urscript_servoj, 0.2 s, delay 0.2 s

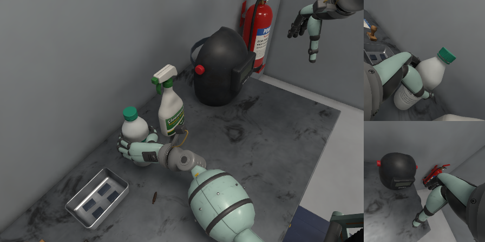R joints 124 24 -107 117 -92 100 -49, 476 -98 1180, 1 0 -100, 71 -71 1, 96, tips 15 -12 123, 21 106 124, 4 106 125, -13 107 122. L joints 41 33 -43 75 -11 -32 140, 778 277 982, 78 -52 -34, -56 -83 0, 71, tips 16 -6 124, 21 -91 125, 4 -92 125, -12 -93 121. Torso joints 480. Camera 365 554 1571, 42 -50 -76, -80 -59 -6
servoj([2.1617, 0.4132, -1.8635, 2.0363, -1.6015, 1.7442, -0.8487]) # right
rq_move(0) # right
set_thumb([0.015, -0.012, 0.123]) # right
set_index([0.021, 0.106, 0.124]) # right
set_middle([0.004, 0.106, 0.125]) # right
set_ring([-0.013, 0.107, 0.122]) # right
servoj([0.7085, 0.5835, -0.7500, 1.3029, -0.1839, -0.5668, 2.4516]) # left
rq_move(66) # left
set_thumb([0.016, -0.006, 0.124]) # left
set_index([0.021, -0.091, 0.125]) # left
set_middle([0.004, -0.092, 0.125]) # left
set_ring([-0.012, -0.093, 0.121]) # left
set_torso([0.480])

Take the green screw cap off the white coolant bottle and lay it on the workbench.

servoj([2.1620, 0.4140, -1.8635, 2.0374, -1.6015, 1.7442, -0.8485]) # right
servoj([0.7078, 0.5837, -0.7500, 1.3054, -0.1832, -0.5687, 2.4517]) # left
rq_move(118) # left
set_thumb([0.017, -0.042, 0.118]) # left
set_index([0.020, -0.068, 0.124]) # left
set_middle([0.004, -0.080, 0.124]) # left
set_ring([-0.012, -0.085, 0.121]) # left
